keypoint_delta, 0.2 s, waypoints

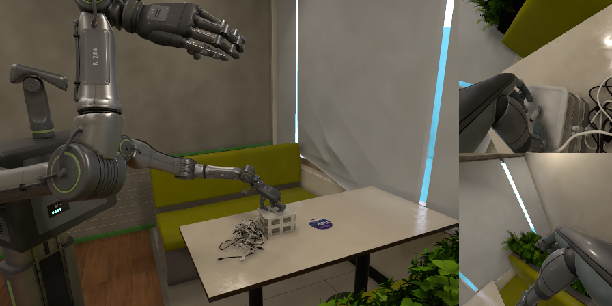R -27 -69 675, 62 52 58, 73 -11 -68, 114, tips 18 -13 147, 25 124 148, 5 125 149, -15 125 145, -33 123 122. L 196 681 1408, 15 95 28, -89 1 46, 29, tips 19 -25 128, 19 -91 129, 8 -51 88, -12 -48 78, -25 -46 71. Camera 783, -1 24 97, 100 5 0

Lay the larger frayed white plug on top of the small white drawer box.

R500500500500500501500500501 L497500501504500498496500502t500500500i500505500m500500500r500499499l500500500
